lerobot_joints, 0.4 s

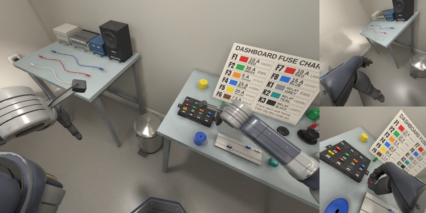R joints 49 56 -89 105 22 -86 69, 508 -188 74, 1 -1 -100, 95 -30 1, 0, tips 15 39 124, 24 54 125, 6 54 125, -10 42 56, -22 41 52. L joints 92 85 -67 144 66 -111 97, 303 336 233, 8 -5 -100, -58 -82 0, 96, tips 15 12 123, 21 -106 124, 4 -106 125, -13 -107 122, -28 -104 102. Torso joints 568. Base. Camera 108 13 624, 62 11 -77, 17 -99 0
{"right_j1.pos": 49.3, "right_j2.pos": 56.3, "right_j3.pos": -89.0, "right_j4.pos": 105.3, "right_j5.pos": 21.9, "right_j6.pos": -85.8, "right_j7.pos": 69.0, "right_grip.pos": 0, "right_thumb_x.pos": 15.1, "right_thumb_y.pos": 38.9, "right_thumb_z.pos": 124.4, "right_index_x.pos": 23.7, "right_index_y.pos": 53.8, "right_index_z.pos": 125.2, "right_middle_x.pos": 6.3, "right_middle_y.pos": 54.4, "right_middle_z.pos": 125.3, "right_ring_x.pos": -10.3, "right_ring_y.pos": 41.6, "right_ring_z.pos": 56.5, "right_little_x.pos": -21.6, "right_little_y.pos": 41.0, "right_little_z.pos": 51.7, "left_j1.pos": 91.6, "left_j2.pos": 84.8, "left_j3.pos": -67.3, "left_j4.pos": 144.4, "left_j5.pos": 66.1, "left_j6.pos": -110.6, "left_j7.pos": 97.3, "left_grip.pos": 100, "left_thumb_x.pos": 15.0, "left_thumb_y.pos": 12.0, "left_thumb_z.pos": 123.1, "left_index_x.pos": 21.1, "left_index_y.pos": -105.6, "left_index_z.pos": 124.2, "left_middle_x.pos": 4.0, "left_middle_y.pos": -106.2, "left_middle_z.pos": 125.3, "left_ring_x.pos": -12.6, "left_ring_y.pos": -106.9, "left_ring_z.pos": 121.5, "left_little_x.pos": -28.2, "left_little_y.pos": -104.4, "left_little_z.pos": 102.2, "t1.pos": 568.4, "forward.pos": 0.0, "left.pos": 0.0, "turn_left.pos": 0.0}

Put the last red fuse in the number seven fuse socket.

{"right_j1.pos": 32.6, "right_j2.pos": 58.2, "right_j3.pos": -83.6, "right_j4.pos": 92.9, "right_j5.pos": 21.6, "right_j6.pos": -86.1, "right_j7.pos": 73.7, "right_grip.pos": 0, "right_thumb_x.pos": 16.3, "right_thumb_y.pos": 48.5, "right_thumb_z.pos": 121.0, "right_index_x.pos": 22.6, "right_index_y.pos": 49.8, "right_index_z.pos": 124.2, "right_middle_x.pos": 6.3, "right_middle_y.pos": 50.4, "right_middle_z.pos": 123.3, "right_ring_x.pos": -10.1, "right_ring_y.pos": 42.5, "right_ring_z.pos": 55.7, "right_little_x.pos": -21.4, "right_little_y.pos": 41.4, "right_little_z.pos": 51.4, "left_j1.pos": 91.8, "left_j2.pos": 84.7, "left_j3.pos": -67.5, "left_j4.pos": 144.5, "left_j5.pos": 65.9, "left_j6.pos": -110.5, "left_j7.pos": 97.3, "left_grip.pos": 100, "left_thumb_x.pos": 15.0, "left_thumb_y.pos": 11.9, "left_thumb_z.pos": 123.1, "left_index_x.pos": 21.1, "left_index_y.pos": -105.6, "left_index_z.pos": 124.2, "left_middle_x.pos": 4.0, "left_middle_y.pos": -106.2, "left_middle_z.pos": 125.3, "left_ring_x.pos": -12.6, "left_ring_y.pos": -106.9, "left_ring_z.pos": 121.5, "left_little_x.pos": -28.2, "left_little_y.pos": -104.4, "left_little_z.pos": 102.2, "t1.pos": 569.3, "forward.pos": 0.0, "left.pos": 0.0, "turn_left.pos": 0.0}
